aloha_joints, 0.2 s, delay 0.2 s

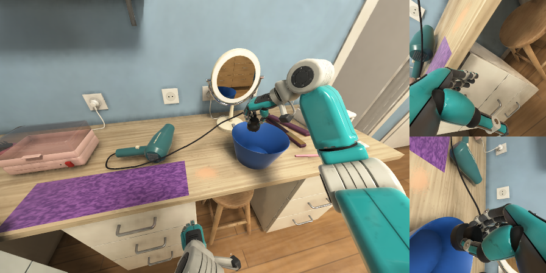R joints 72 41 -20 85 64 -96 -33, 442 -229 204, 21 -17 -96, 68 74 2, 16, tips 10 17 82, 14 42 82, 2 45 83, -8 41 81, -18 39 72. L joints 7 1 -54 123 -29 -98 44, 253 -27 -17, 0 0 -100, -100 0 0, 63, tips 10 8 81, 14 -69 82, 3 -70 83, -8 -70 80, -19 -69 68. Torso joints 265. Head -12 37. Camera 140 -20 408, 78 -17 -60, -21 -98 0
[0.130, 0.018, -0.948, 2.148, -0.508, -1.702, 0.770, 1.00, 0.010, 0.008, 0.081, 0.014, -0.069, 0.082, 0.003, -0.070, 0.083, -0.008, -0.070, 0.080, -0.019, -0.069, 0.068, 1.259, 0.723, -0.341, 1.484, 1.110, -1.684, -0.569, 0.26, 0.010, 0.017, 0.082, 0.014, 0.042, 0.082, 0.002, 0.045, 0.083, -0.008, 0.041, 0.081, -0.018, 0.039, 0.072, 0.265, -0.211, 0.644]

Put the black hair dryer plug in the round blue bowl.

[0.130, 0.018, -0.948, 2.149, -0.508, -1.702, 0.770, 1.00, 0.010, 0.008, 0.081, 0.014, -0.069, 0.082, 0.003, -0.070, 0.083, -0.008, -0.070, 0.080, -0.019, -0.069, 0.068, 1.351, 0.726, -0.389, 1.171, 1.153, -1.656, -1.012, 0.03, 0.010, 0.031, 0.078, 0.014, 0.036, 0.080, 0.003, 0.036, 0.080, -0.008, 0.039, 0.079, -0.018, 0.039, 0.072, 0.265, -0.211, 0.647]
